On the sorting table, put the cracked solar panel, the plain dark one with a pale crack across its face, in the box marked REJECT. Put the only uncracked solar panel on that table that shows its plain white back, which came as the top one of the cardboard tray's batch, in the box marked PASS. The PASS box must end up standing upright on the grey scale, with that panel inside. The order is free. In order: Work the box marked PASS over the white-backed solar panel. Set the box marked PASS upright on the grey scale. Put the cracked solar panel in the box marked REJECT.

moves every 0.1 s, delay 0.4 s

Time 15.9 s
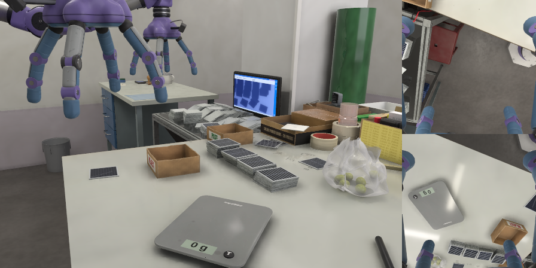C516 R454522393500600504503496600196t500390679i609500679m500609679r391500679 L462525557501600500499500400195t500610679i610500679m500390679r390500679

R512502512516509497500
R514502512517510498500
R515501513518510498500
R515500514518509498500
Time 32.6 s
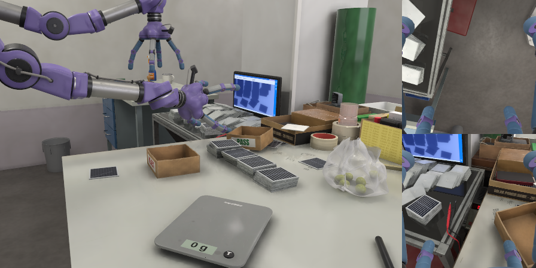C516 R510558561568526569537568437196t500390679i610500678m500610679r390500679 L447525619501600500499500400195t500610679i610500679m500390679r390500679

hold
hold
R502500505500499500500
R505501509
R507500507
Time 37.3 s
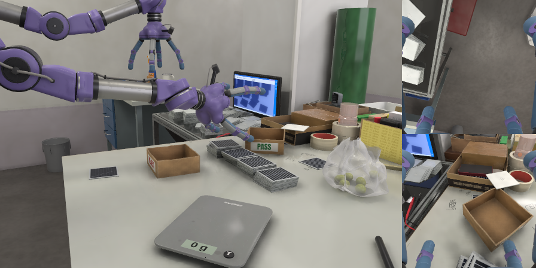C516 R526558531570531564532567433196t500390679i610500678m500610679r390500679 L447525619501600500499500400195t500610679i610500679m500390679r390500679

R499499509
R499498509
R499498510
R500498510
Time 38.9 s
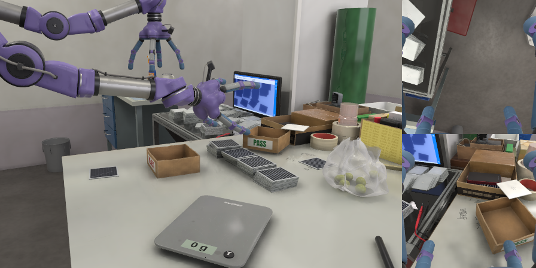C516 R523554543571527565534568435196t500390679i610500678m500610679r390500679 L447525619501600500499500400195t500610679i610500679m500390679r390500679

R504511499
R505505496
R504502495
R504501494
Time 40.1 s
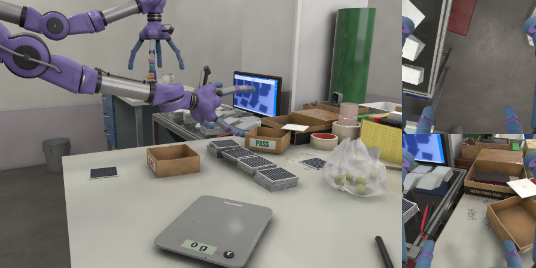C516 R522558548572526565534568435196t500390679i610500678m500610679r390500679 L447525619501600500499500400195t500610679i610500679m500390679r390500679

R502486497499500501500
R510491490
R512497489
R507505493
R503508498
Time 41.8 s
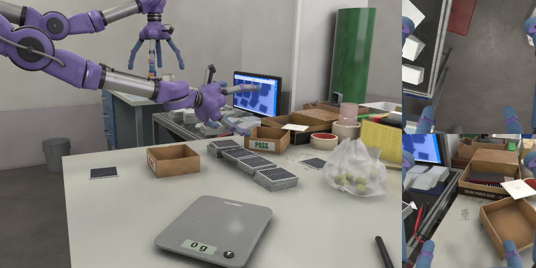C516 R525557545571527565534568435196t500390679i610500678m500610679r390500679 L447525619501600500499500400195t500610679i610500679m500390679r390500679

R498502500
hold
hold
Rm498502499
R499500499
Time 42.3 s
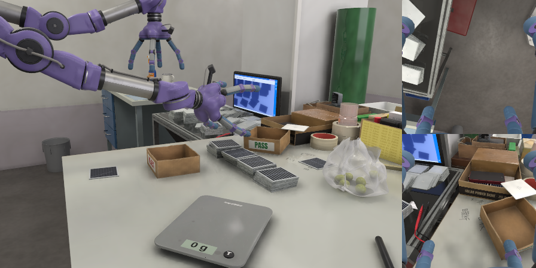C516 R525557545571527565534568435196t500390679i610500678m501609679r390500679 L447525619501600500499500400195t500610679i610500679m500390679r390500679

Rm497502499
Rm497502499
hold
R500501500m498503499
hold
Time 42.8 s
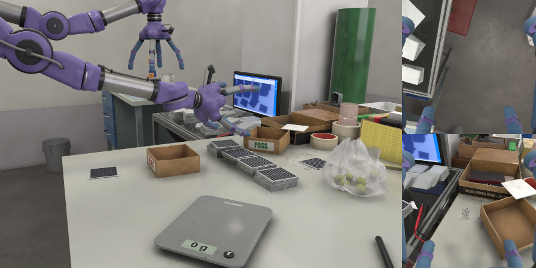C516 R525558545571527565534568435196t500390679i610500678m501609679r390500679 L447525619501600500499500400195t500610679i610500679m500390679r390500679

hold
hold
hold
hold
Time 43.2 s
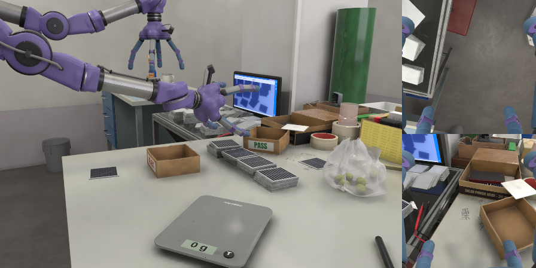C516 R525557545571527565534568435196t500390679i610500678m500609679r390500679 L447525619501600500499500400195t500610679i610500679m500390679r390500679

Rm498503499
hold
R500502500
R499503500
R498503500m497504499
R496503499
R496502499
Rm496504498
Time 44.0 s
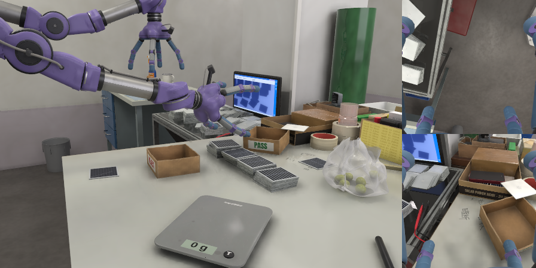C516 R525558545571527565534568435196t500390679i610500678m501609679r390500679 L447525619501600500499500400195t500610679i610500679m500390679r390500679

Rm495504498
hold
Rm494505498
hold
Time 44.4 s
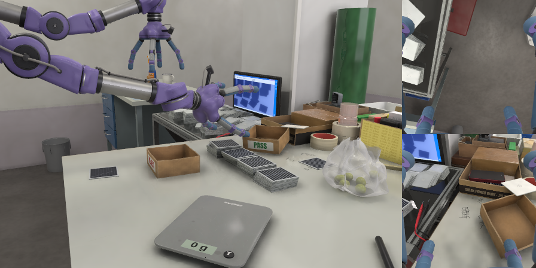C516 R524558545571527565534567434196t500390679i610500678m502609680r390500679 L447525619501600500499500400195t500610679i610500679m500390679r390500679

hold
R499501500
hold
R499501500
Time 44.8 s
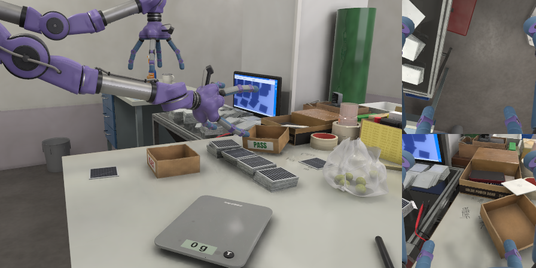C516 R524558545571527565534567434196t500390679i610500678m501609679r390500679 L447525619501600500499500400195t500610679i610500679m500390679r390500679

Rm495504497
R500500500
R498500501
R494501501
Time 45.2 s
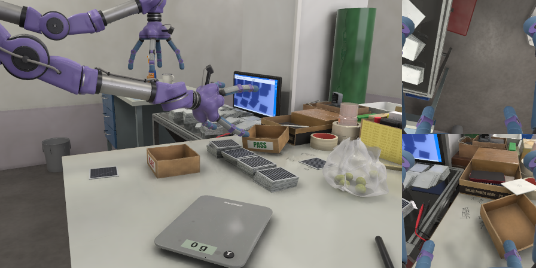C516 R524558545571527565534567434196t500390679i610500678m500610679r390500679 L447525619501600500499500400195t500610679i610500679m500390679r390500679

R492502499m497504499
R493502495
R496501492m498504499
R499501489
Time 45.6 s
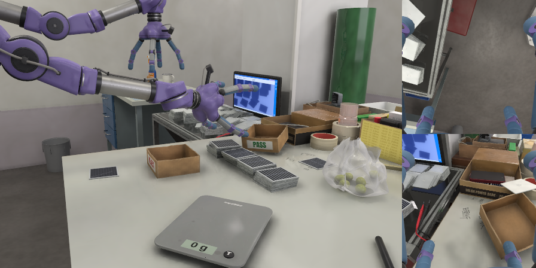C516 R523557545571527565534567434196t500390679i610500678m498610678r390500679 L447525619501600500499500400195t500610679i610500679m500390679r390500679

R502500488m499501500
R504500488
R505499489m501498501
R504499489m502498501
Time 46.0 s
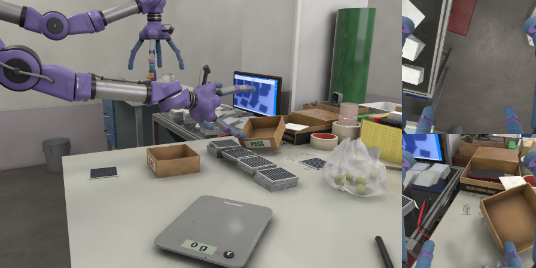C516 R521558542571527564534567434196t500390679i610500678m498612678r390500679 L447525619501600500499500400195t500610679i610500679m500390679r390500679

R504498491
R503498495m501499500
R503495498m501499500
R502489496
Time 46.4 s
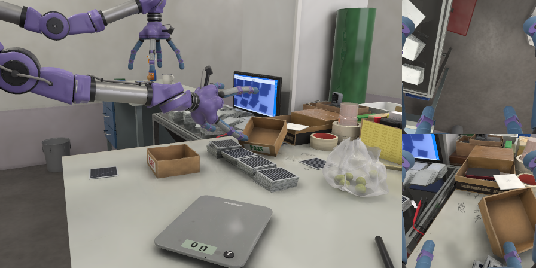C516 R523558537571527565534568435196t500390679i610500678m498612678r390500679 L447525619501600500499500400195t500610679i610500679m500390679r390500679

R502487494
R501493496
hold
hold
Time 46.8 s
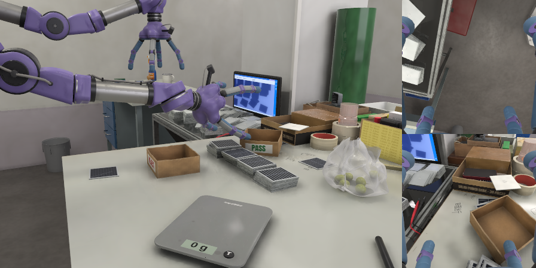C516 R524556535571527565534568435196t500390679i610500678m500610679r390500679 L447525619501600500499500400195t500610679i610500679m500390679r390500679

hold
R505501485501500499500
R510502472502500498500
R510508474
R506513489
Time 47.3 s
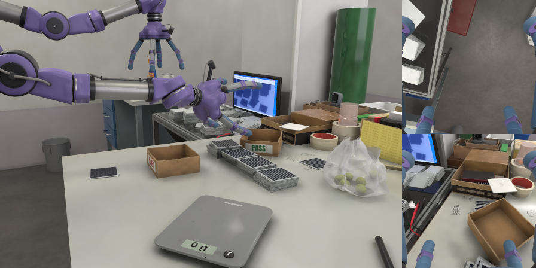C516 R525553534571527565534568435196t500390679i610500678m500609679r390500679 L447525619501600500499500400195t500610679i610500679m500390679r390500679

R503515499
R503513503
R503508507
R504501510
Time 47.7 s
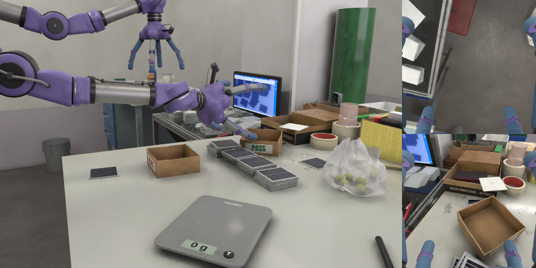C516 R528555526572524565535569436196t500390679i610500678m500609679r390500679 L447525619501600500499500400195t500610679i610500679m500390679r390500679

R503499511500500500500
R502498510
R501498510
R500498510
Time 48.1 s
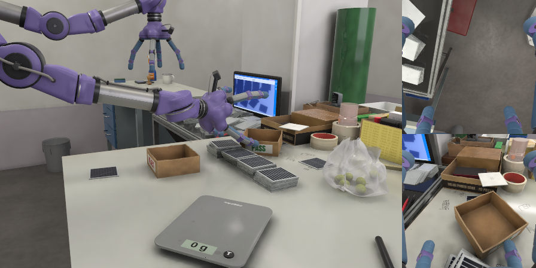C516 R529560527572524565535569436196t500390679i610500678m500609679r390500679 L447525619501600500499501400195t500610679i610500679m500390679r390500679

R498499511
R497499511
R496498510
R496498509
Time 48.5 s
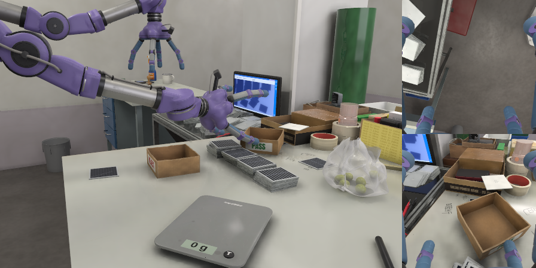C516 R530559531572524565535569436196t500390679i610500678m500609679r390500679 L447525619501600501499501400195t500610679i610500679m500390679r390500679

R496499509
R497498510
hold
hold
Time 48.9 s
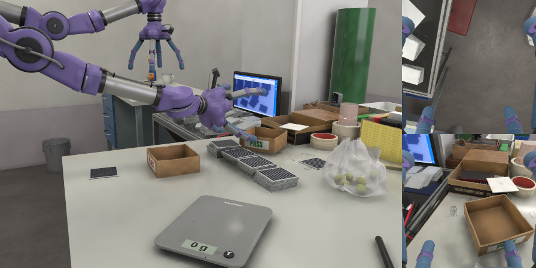C516 R528558536572524565535569436196t500390679i610500678m500609679r390500679 L447525619501600500499500400195t500610679i610500679m500390679r390500679

R500500500
hold
hold
hold
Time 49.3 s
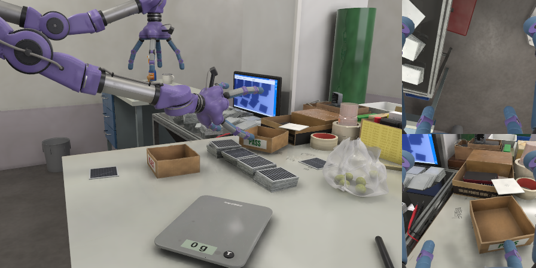C516 R527558539572524565535569436196t500390679i610500678m500609679r390500679 L447525619501600500499500400195t500610679i610500679m500390679r390500679

R499494501
R497488501
R494487503
R488491515500499500500
R481497529
R477500536500499499500
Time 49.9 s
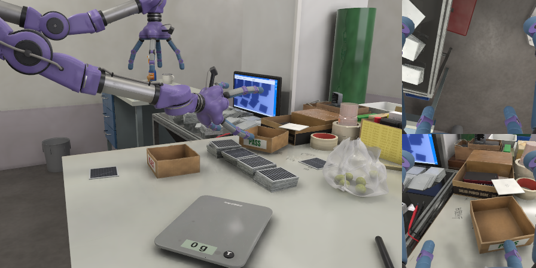C516 R527557539572524565535569436196t500390679i610500678m500609679r390500679 L447525619501600500499500400195t500610679i610500679m500390679r390500679

R478502534500499499500
R487508522
R496515509
R503513498
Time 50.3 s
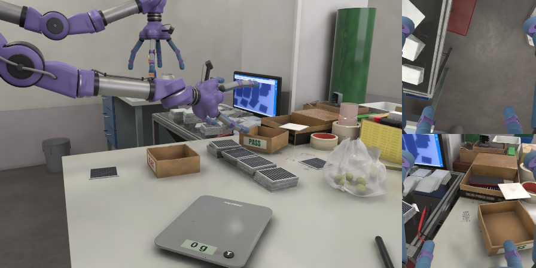C516 R522553546571524566535569436196t500390679i610500678m500609679r390500679 L447525619501600500499500400195t500610679i610500679m500390679r390500679

R506505494500501500500
R506502491
R505500490
R505500490
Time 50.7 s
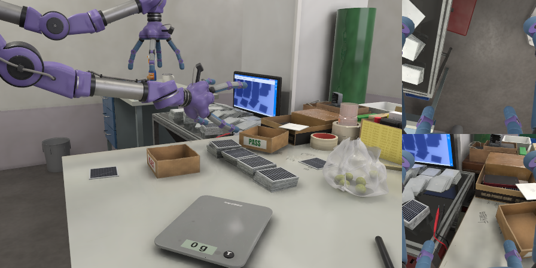C516 R516557555571524567537568437196t500390679i610500678m500609679r390500679 L447525619501600501499501400195t500610679i610500679m500390679r390500679

R504500490
R504500489
R504501489
R505500490500501500500
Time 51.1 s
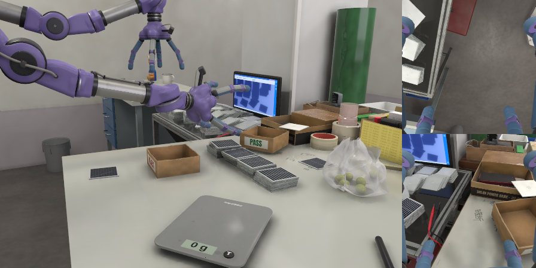C516 R518558552571524566536568436196t500390679i610500678m500609679r390500679 L447525619501600500499500400195t500610679i610500679m500390679r390500679

R504500491
R502500494
hold
hold
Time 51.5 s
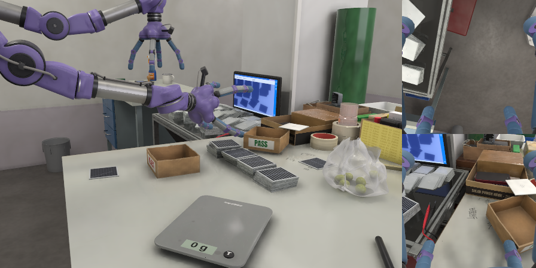C516 R520558547571524566536568436196t500390679i610500678m500609679r390500679 L447525619501600500499500400195t500610679i610500679m500390679r390500679

hold
R503500497
R505500494
R507499492
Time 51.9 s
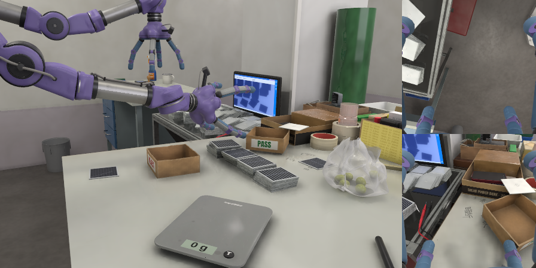C516 R521558545572524565535568436196t500390679i610500678m500609679r390500679 L447525619501600500499500400195t500610679i610500679m500390679r390500679

R506499492
R506499493
R505501493
R506500493
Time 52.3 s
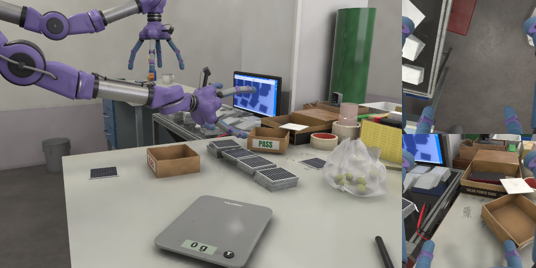C516 R522558544572524565535568436196t500390679i610500678m500609679r390500679 L447525619501600500499500400195t500610679i610500679m500390679r390500679

R506500493
R504499495
hold
hold
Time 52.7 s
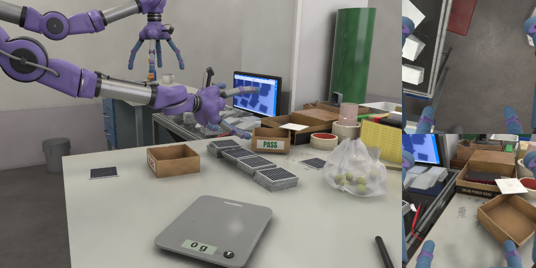C516 R525558541572524565535568436196t500390679i610500678m500609679r390500679 L447525619501600500499500400195t500610679i610500679m500390679r390500679

hold
hold
R499491501501500500500
R500484499
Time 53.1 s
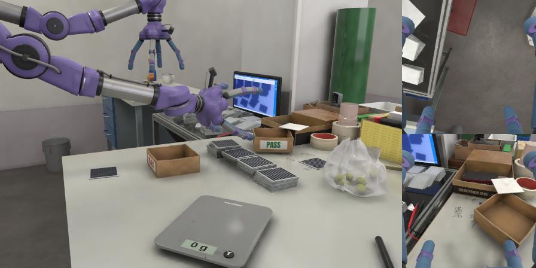C516 R526558539572524565535568436196t500390679i610500678m500609679r390500679 L447525619501600500499500400195t500610679i610500679m500390679r390500679

R506487494
R513494491
R512500492
R506503496
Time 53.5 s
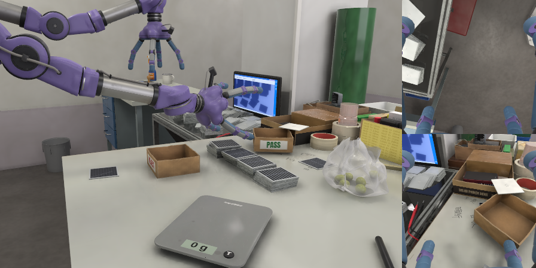C516 R526557539572524565535569436196t500390679i610500678m500609679r390500679 L447525619501600500499500400195t500610679i610500679m500390679r390500679

R501506498
R500506498
R499506498
R499504499
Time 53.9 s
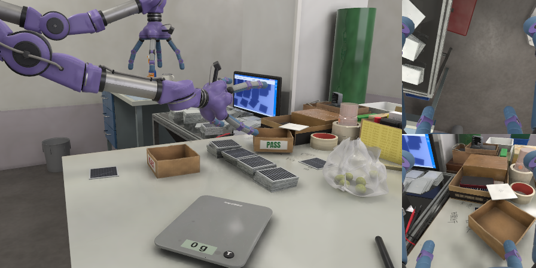C516 R530553536572523566535569437196t500390679i610500678m500609679r390500679 L447525619501600500499500400195t500610679i610500679m500390679r390500679

hold
hold
Rm499501500
hold
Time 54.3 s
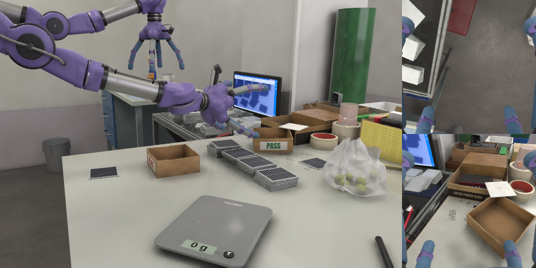C516 R530556535572523565535569437196t500390679i610500678m500609679r390500679 L447525619501600500499500400195t500610679i610500679m500390679r390500679

hold
R499500499
R498500498
R497501496m499501499
R497501496
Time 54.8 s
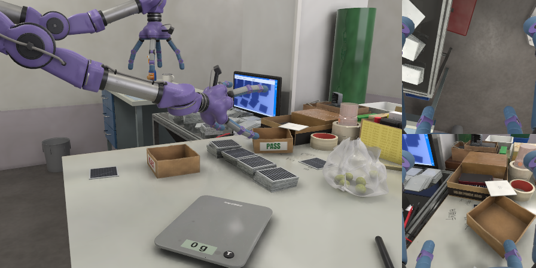C516 R530556535572523565535569436196t500390679i610500678m501609679r390500679 L447525619501600500499500400195t500610679i610500679m500390679r390500679

Rm499502499
hold
Rm499503499
hold
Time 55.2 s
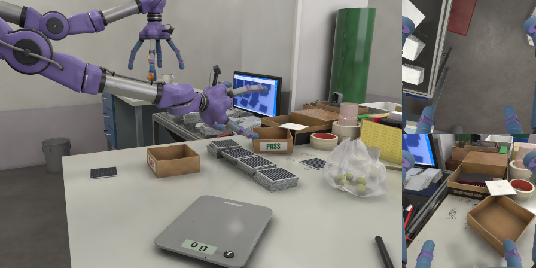C516 R529556534572524565535569436196t500390679i610500678m500609679r390500679 L447525619501600500499500400195t500610679i610500679m500390679r390500679

hold
R499501499
R498501497m498503499
R497501496
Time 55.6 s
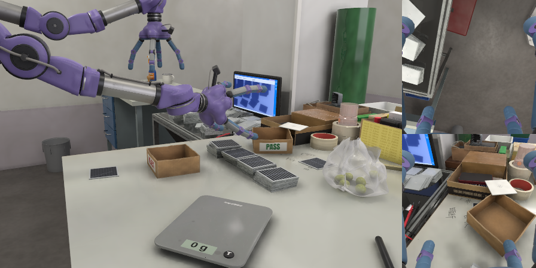C516 R529556534572523565536569436196t500390679i610500678m500609679r390500679 L447525619501600500499500400195t500610679i610500679m500390679r390500679

R497501497
hold
Rm498504498
hold
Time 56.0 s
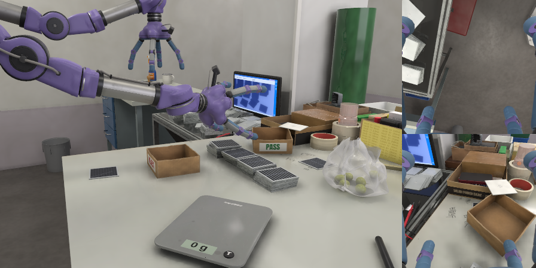C516 R529556533572523565536569436196t500390679i610500678m501609679r390500679 L447525619501600500499500400195t500610679i610500679m500390679r390500679

hold
Rm498504499
hold
Rm497504499
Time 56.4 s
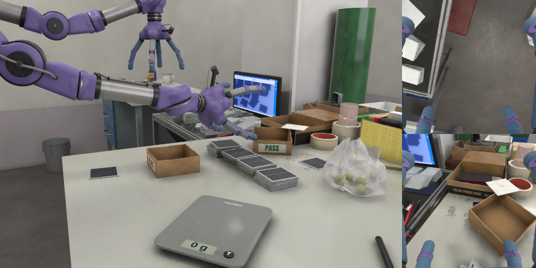C516 R528556533572523565536568436196t500390679i610500678m500609679r390500679 L447525619501600500499500400195t500610679i610500679m500390679r390500679

R499501499
R498501498
R497502497
R497501498
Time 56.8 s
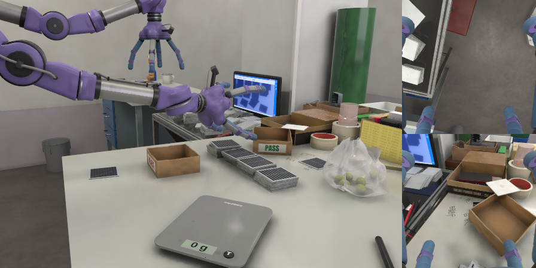C516 R528556533572523566536568436196t500390679i610500678m501609679r390500679 L447525619501600500499500400195t500610679i610500679m500390679r390500679

R498502498
R499501499
hold
hold
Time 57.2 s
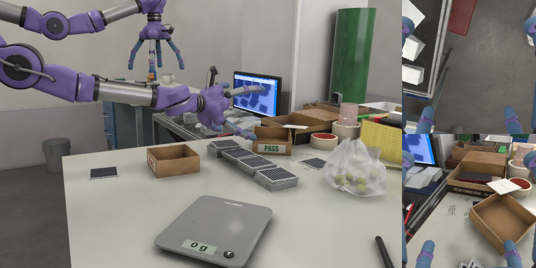C516 R527556532572523565536568436196t500390679i610500678m501609679r390500679 L447525619501600500499500400195t500610679i610500679m500390679r390500679

Rm496504498
hold
hold
R499501500
R499500501
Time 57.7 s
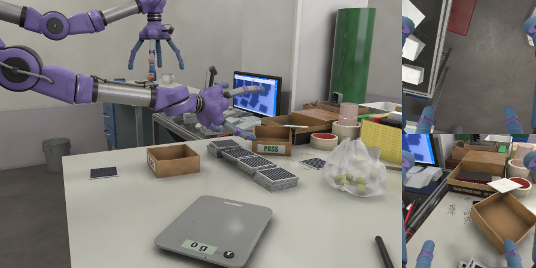C516 R527557531572523566536568436196t500390679i610500678m501610679r390500679 L447525619501600500499500400195t500610679i610500679m500390679r390500679

hold
R500499501
R501499500m497504498
R501499500
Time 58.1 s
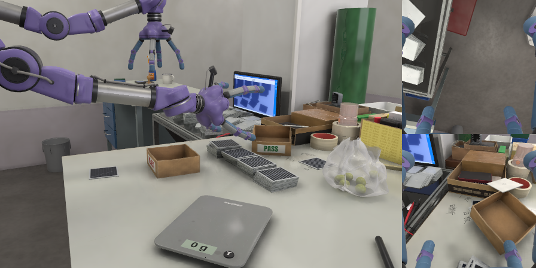C516 R527556531572523566536568436196t500390679i610500678m500610679r390500679 L447525619501600500499500400195t500610679i610500679m500390679r390500679

R501498499
R502496499
R503495499m499503499
R505494499m501500500
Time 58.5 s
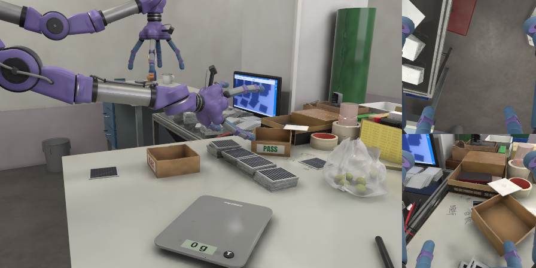C516 R527556532572523566536568436196t500390679i610500678m499610679r390500679 L447525619501600500499500400195t500610679i610500679m500390679r390500679

R505493498m503497501
R504494499
Rm502498501
hold
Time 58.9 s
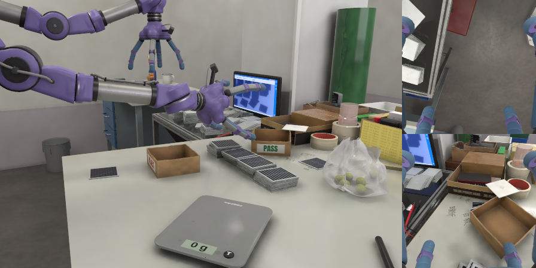C516 R527555531572523565535569437196t500390679i610500678m497613677r390500679 L447525619501600500499500400195t500610679i610500679m500390679r390500679

Rm500499501
hold
hold
hold
R498500500
